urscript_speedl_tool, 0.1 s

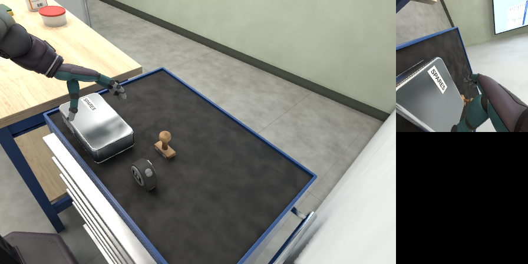R -220 481 541, 40 82 -41, 72 0 70, 96, tips 15 -26 115, 21 117 117, 4 117 119, -12 118 115, -28 113 95. Camera 573, 7 71 70, 99 -10 0

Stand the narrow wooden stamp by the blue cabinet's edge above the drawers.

speedl(in_tool([-0.171, 0.126, 0.100, -0.04, 0.09, 0.04]), a=5)
rq_move(0)
set_thumb([0.000, 0.000, 0.000])
set_index([0.000, -0.043, 0.025])
set_middle([0.000, -0.047, 0.020])
set_ring([0.000, -0.048, 0.020])
set_little([0.002, -0.048, 0.033])
